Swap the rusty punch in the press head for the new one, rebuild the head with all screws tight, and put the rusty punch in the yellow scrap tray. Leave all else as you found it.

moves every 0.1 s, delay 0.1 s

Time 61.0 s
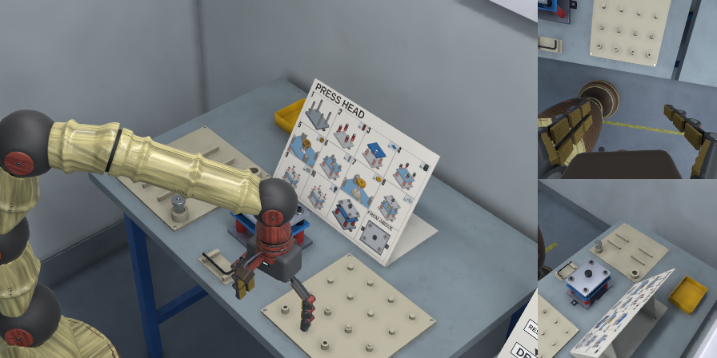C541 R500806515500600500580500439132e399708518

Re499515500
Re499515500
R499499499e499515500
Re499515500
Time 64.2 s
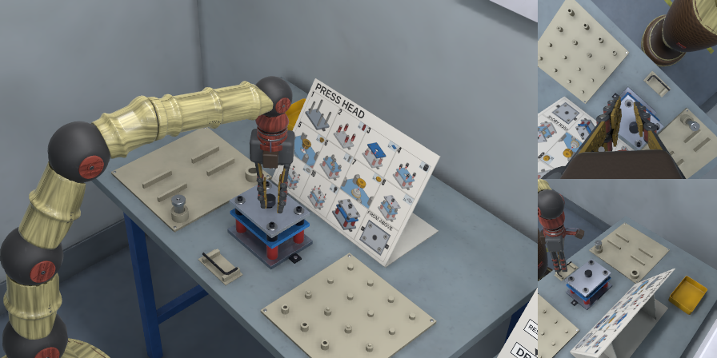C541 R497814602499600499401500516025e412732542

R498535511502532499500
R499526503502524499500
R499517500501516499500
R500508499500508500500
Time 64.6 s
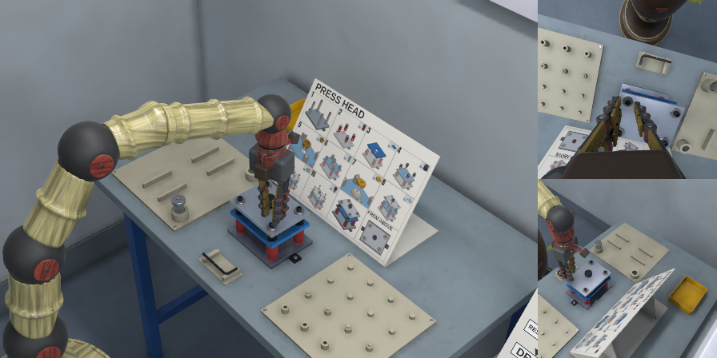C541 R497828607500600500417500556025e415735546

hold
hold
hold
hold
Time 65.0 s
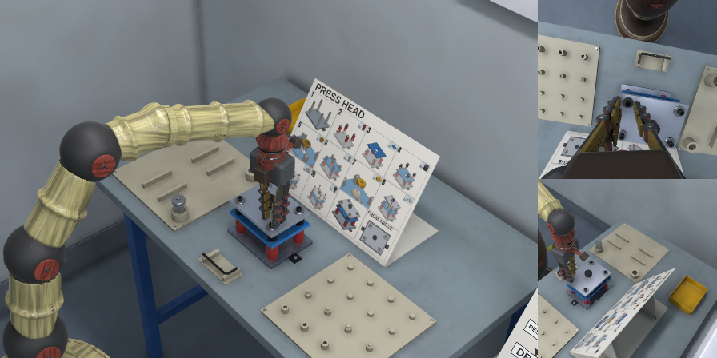C541 R497829607500600500420500560025e415735546

hold
R498498499
R498497499
hold
hold
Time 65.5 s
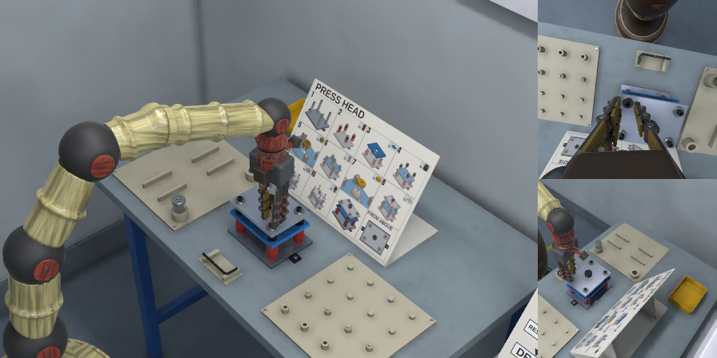C541 R497829606500600500420500560025e415735546

hold
R499504500
R498509500
R498510500
R498506500
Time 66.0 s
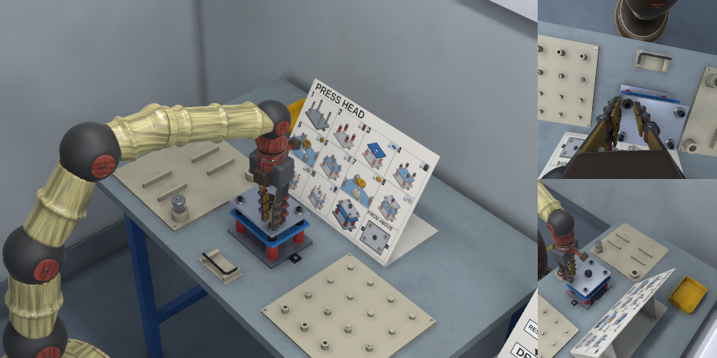C541 R497831607500600500420500560025e415735547

R499502499501500499500
hold
R499498499
R499499500500500500475
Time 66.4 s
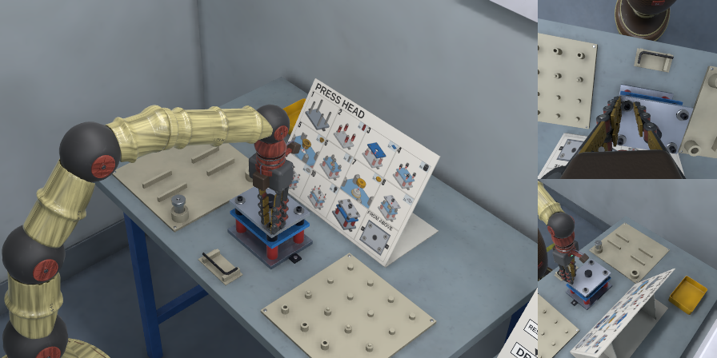C541 R497833607500600500420500560025e415735546

R499499500
hold
hold
hold
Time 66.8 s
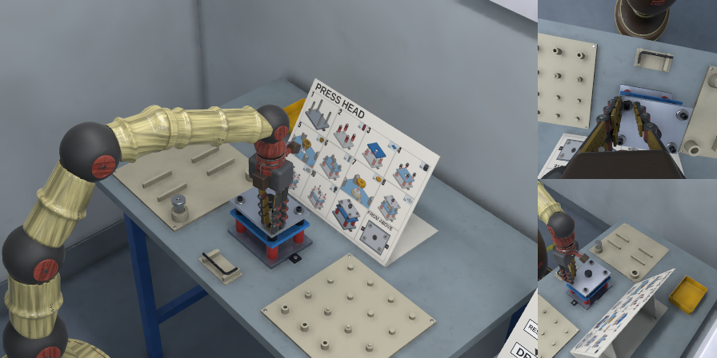C541 R497833607500600500420500560023e415736546

hold
hold
hold
hold
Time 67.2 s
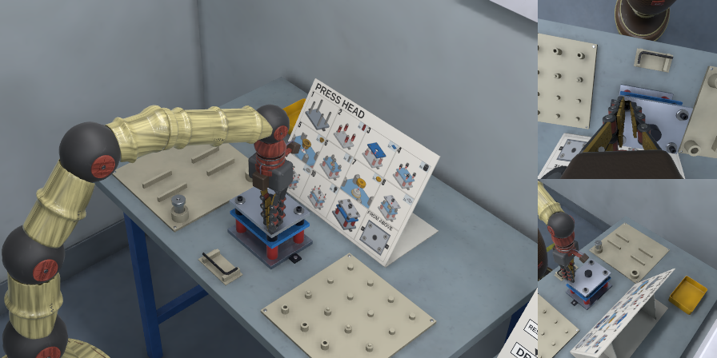C541 R497833607500600500420500560010e415736546

hold
hold
hold
R499498499500475500500
R499498499500451501500
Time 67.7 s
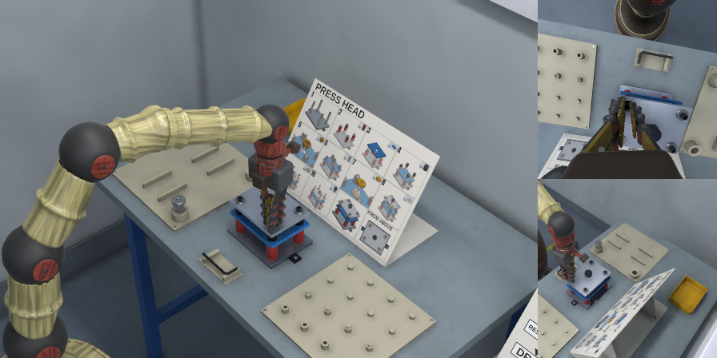C541 R497833607500600500420500560009e415736546

R499498499500443501500
R499498499500442500500
R499499499500442500500
R499499499500442500500
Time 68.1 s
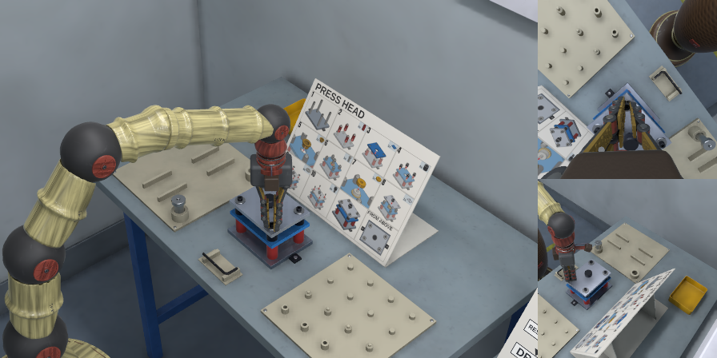C541 R497833607500600500401500485009e415736546

R499499499500442500500
R499499499500442500500
R499499499500442501500
R499499499500442501500
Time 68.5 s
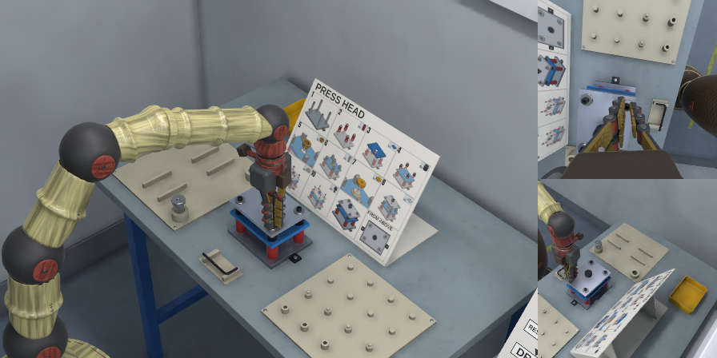C541 R497833607501600500447500415009e415736546

R499499499500442500500
R499499499500442500500
R499499500500442501500
R499499500500442501500
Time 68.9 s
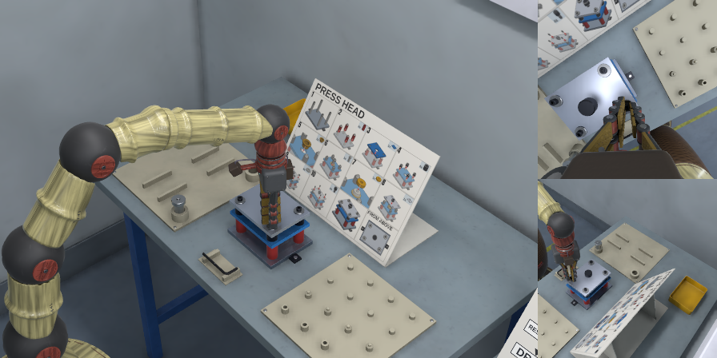C541 R497833607500600500531500405009e415736546

R499499500500442500500
R499499499500442500500
R499499499500442500500
R499499499500442500500
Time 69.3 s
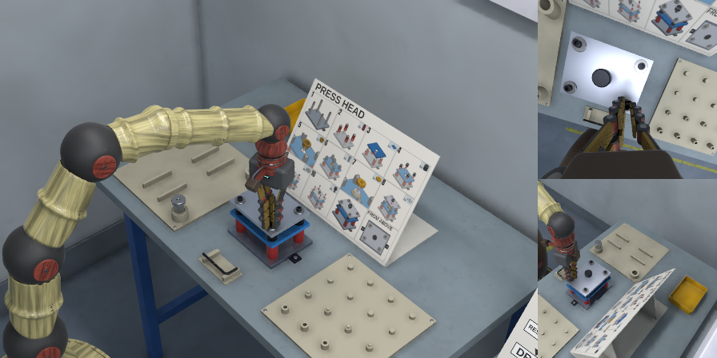C541 R497833607500600500593500463009e415736547

R499499499500442500500
R499499499500442500500
R499499499500442500500
R499499499500442500500
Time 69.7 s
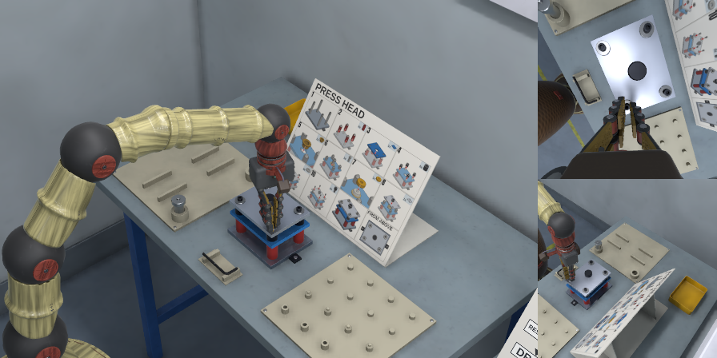C541 R497833607500600500588500547009e415736547

R499499499500442501500
R499499499500443501500
R499499499500443500500
R499499499500446500512
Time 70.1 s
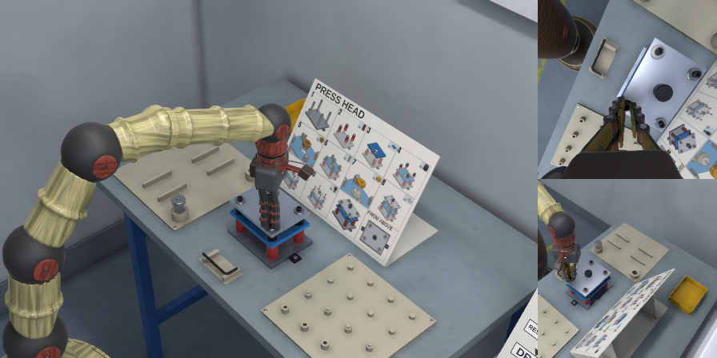C541 R497833607499600500521500598009e416736547

R499499499500465500500
R499499499500486500500
hold
R499499499501499500500
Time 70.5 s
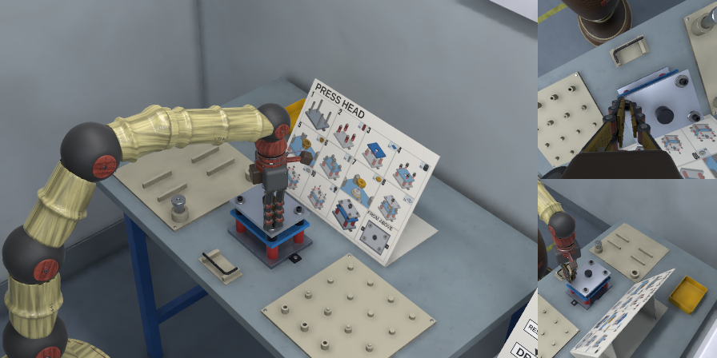C541 R497833607500600500468500595013e416736547

hold
R499497499
hold
hold
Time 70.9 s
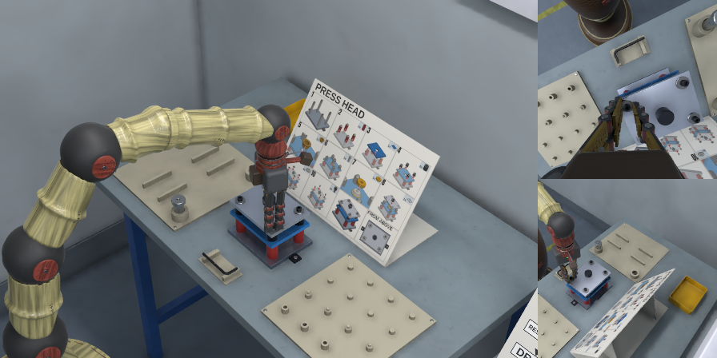C541 R497833607500600500467500595021e415736546

hold
R500499500500525499500
R500499500499549499500
R499498499499558500500
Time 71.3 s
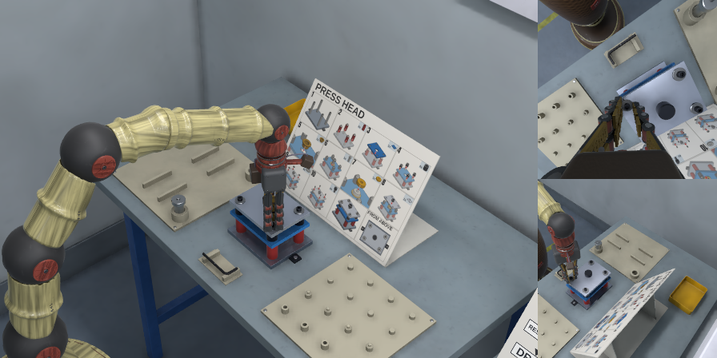C541 R497833607500600500492500600021e415736547

R499498499500558500500
R500498499500558499500
R500498499500558500500
R499499499500558500500
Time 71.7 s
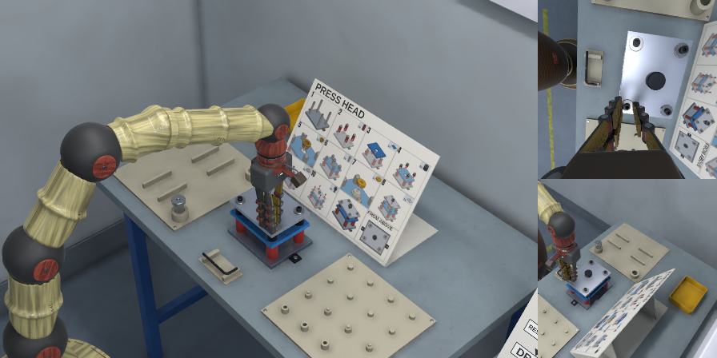C541 R497833607500600500571500570021e415736547

R499499499500558500500
R499498499500558499500
R499498499500558499500
R499499499500558500500
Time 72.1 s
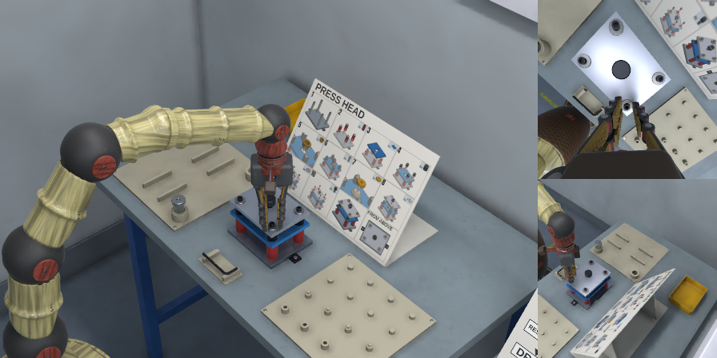C541 R497833607500600500600500491021e415736547

R499499499500558500500
R499498499500558500500
R499498499500558500500
R499498499500558500500
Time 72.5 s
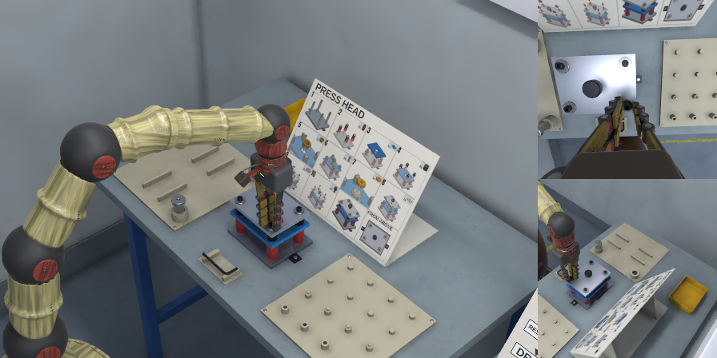C541 R497833607500600500557500418021e415736547

R499499499500558500500
R499498499500558500500
R499498500500558499500
R498498500500558499500
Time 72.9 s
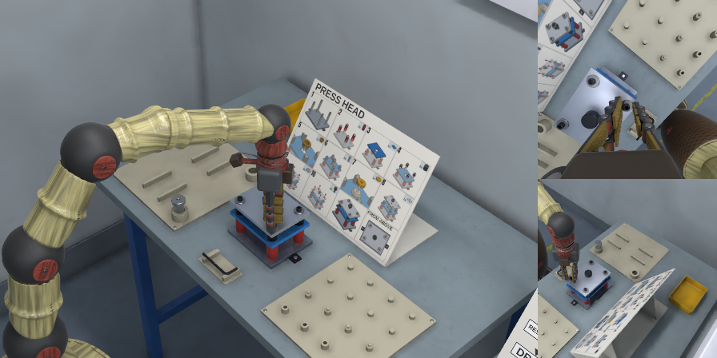C541 R497833606500600500474500404021e416736547

R498499499500558500500
R499499499500558500500
R499499500500559500500
R499498500500559499500
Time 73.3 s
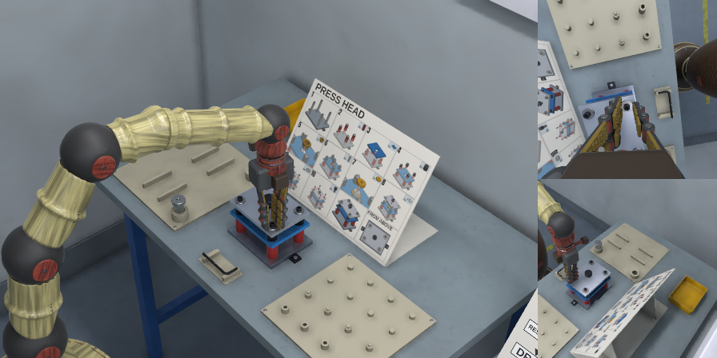C541 R497833607500600500409500458021e415736547

R499498500500558499487
R499498500500558500500
R499498500500554500500
R500499500500534500500
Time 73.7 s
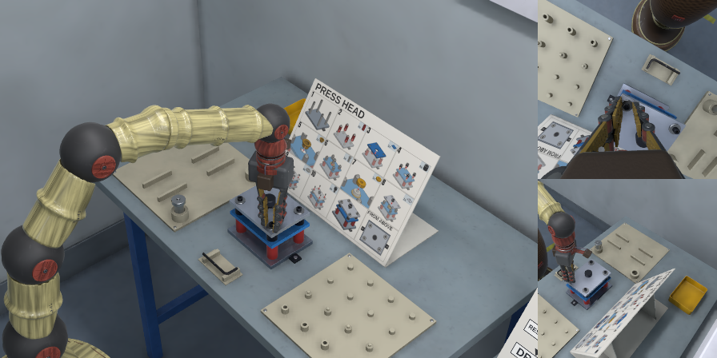C541 R497833607500600500410500543021e415736547

hold
R499498499
hold
hold
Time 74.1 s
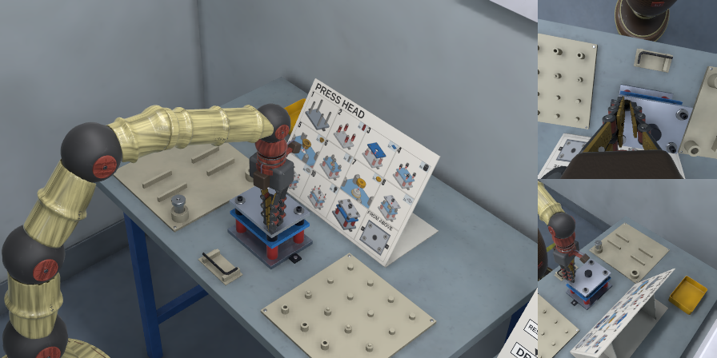C541 R497833607500600500420500560011e416736547

R499498499500500499496
R499498499500500499504
R499498499500500500500
hold
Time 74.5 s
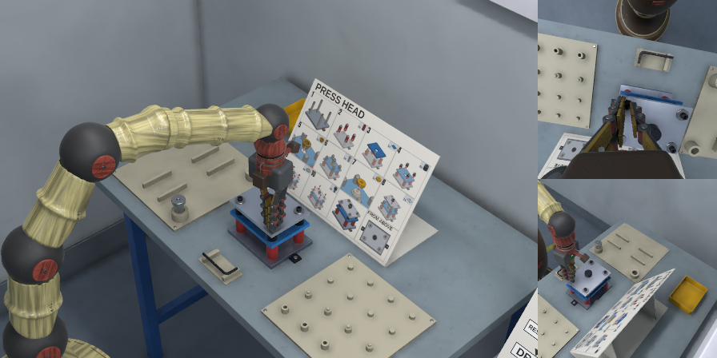C541 R497833607501600500420501560010e415736547

R499498499500496500500
R499498499500476500500
R499498498501454500500
R499498498501444501500
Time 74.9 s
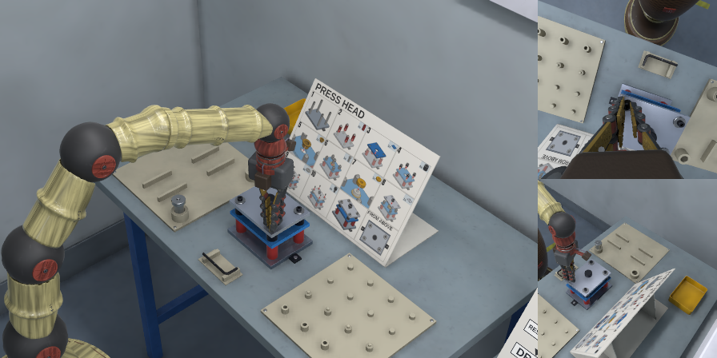C541 R497833607500600500408500538010e415736547

R499498498500443501500
R499498498500442500500
R499498498500442500500
R500498499500442500500
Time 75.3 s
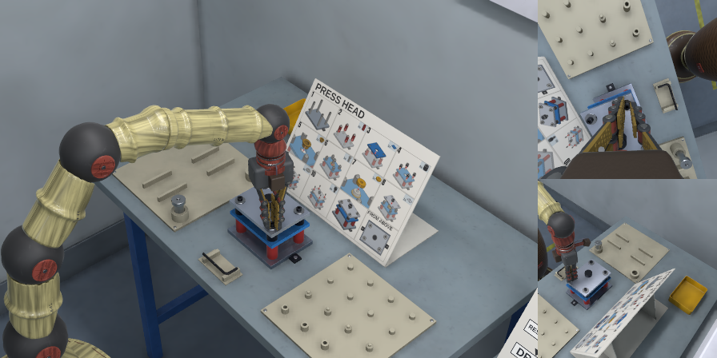C541 R497833607500600500411500454010e415736546

R500498499500442500500
R500498499500442500500
R500498499500442500500
R500498499499442501500
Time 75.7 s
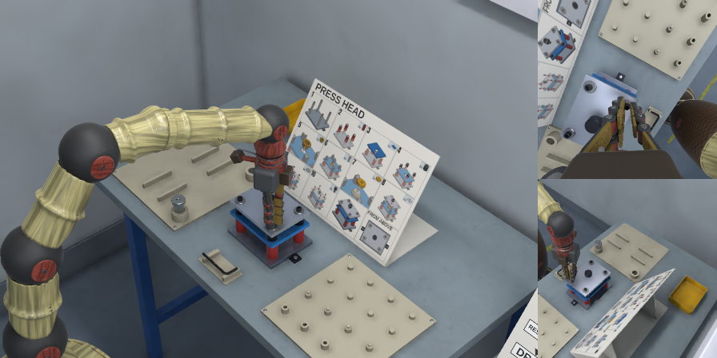C541 R497833607501600500478501403010e415736546

R500498499499442500500
R500498499500442500500
R500498500500442500500
R500498500500442500500
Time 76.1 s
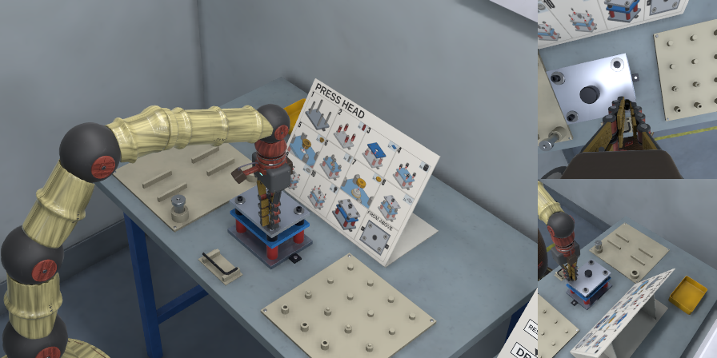C541 R497833607500600500560500420010e415736546

R500498500500442500500
R499498500500443500500
R499498500500443500500
R499498500500442500500
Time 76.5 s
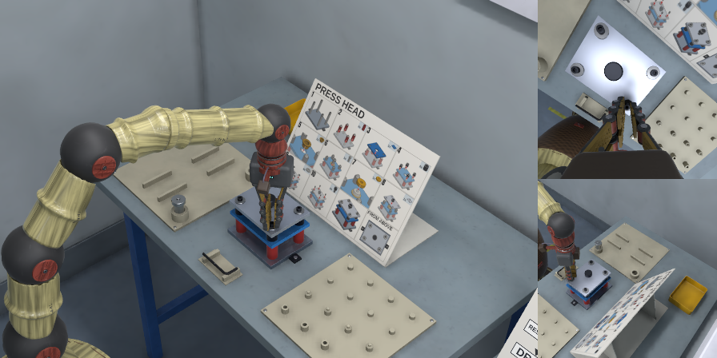C541 R497833607500600500600500494010e415736547

R499498500500442500500
R499498500500442500500
R499498500500442500500
R499498500500442500500
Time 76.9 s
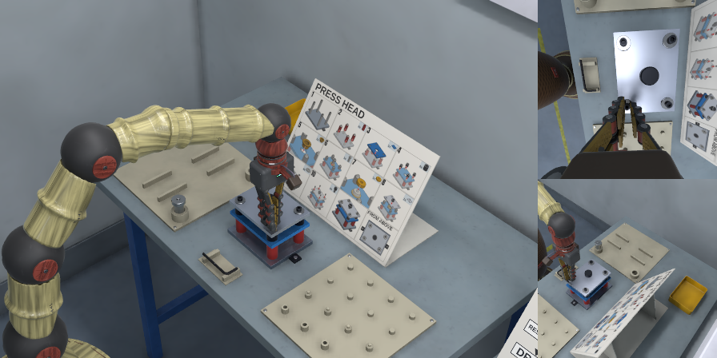C541 R497833607500600500569500573010e416736547

R498498499501442500500
R498498499501442500500
R498499499500446500511
R499499499500465500500
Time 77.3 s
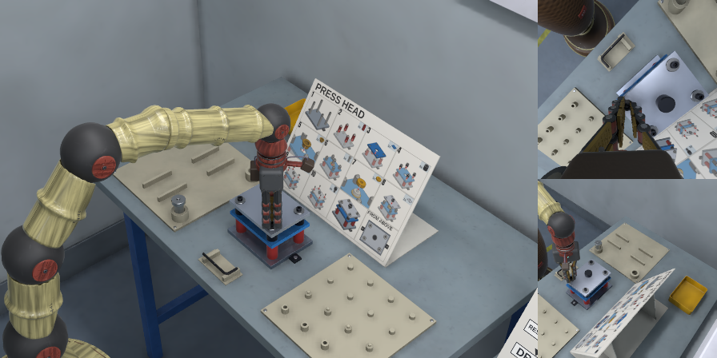C541 R497833607500600500489500599010e415736546

R499499499500486500500
R499499499
hold
R499498500500500500500
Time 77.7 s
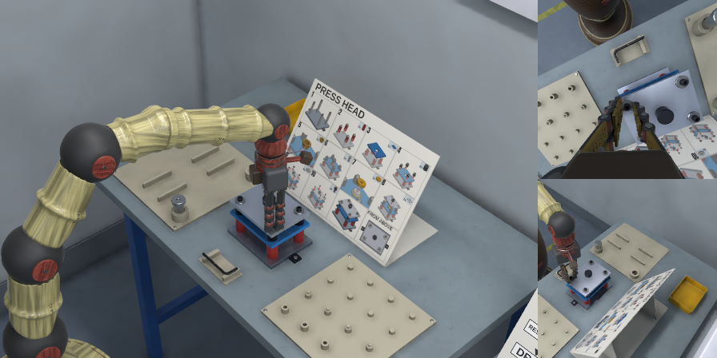C541 R497833607500600500468500595021e415736547

hold
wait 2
R499498499500524500500
R500498499500549500500
R500499499500558499500
